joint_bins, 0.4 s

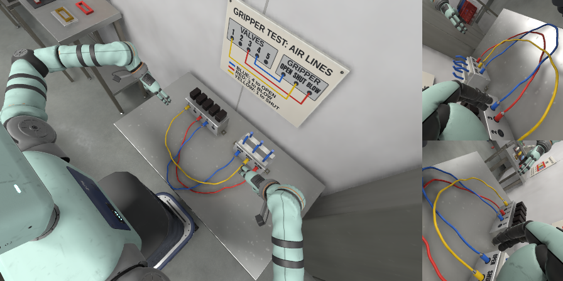R joints 36 67 -28 112 116 -79 -22, 432 -233 195, 18 -3 -98, 14 99 0, 81, tips 13 -11 103, 18 89 104, 3 90 105. L joints 41 79 -39 109 125 -68 -35, 433 271 194, 18 3 -98, -15 99 0, 81, tips 13 10 103, 18 -89 104, 4 -89 105. Torso joints 356. Base. Camera 199 -226 882, 33 27 -91, 71 -71 5

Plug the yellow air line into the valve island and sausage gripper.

123 143 137 137 139 129 131 255 128 128 128 128 128 128 128 128 128 125 142 134 138 135 130 131 255 128 128 128 128 128 128 128 128 128 128 128 128 128
